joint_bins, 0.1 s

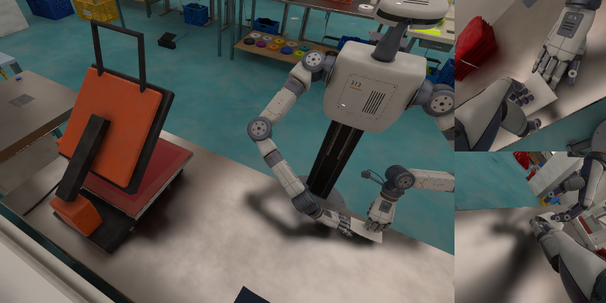R joints 56 18 -93 77 106 -41 -82, 439 76 722, 8 21 -97, -44 88 16, 29, tips 55 104 75, 27 143 97, 4 153 102, -17 145 97, -40 123 85. L joints 18 55 -55 133 20 -82 69, 360 199 796, -19 -1 -98, -98 -5 19, 40, tips 15 -19 124, 21 -74 125, 4 -74 126, -12 -75 121, -28 -77 109. Torso joints 703. Base. Camera 1077 -57 1712, -60 -33 -73, -50 87 2

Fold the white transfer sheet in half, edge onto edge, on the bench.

128 128 128 128 128 128 128 69 128 128 128 128 128 128 128 128 128 128 128 128 128 128 128 131 127 125 125 130 127 129 107 128 128 128 128 128 128 128 128 128 128 128 128 128 128 128 127 128 128 128
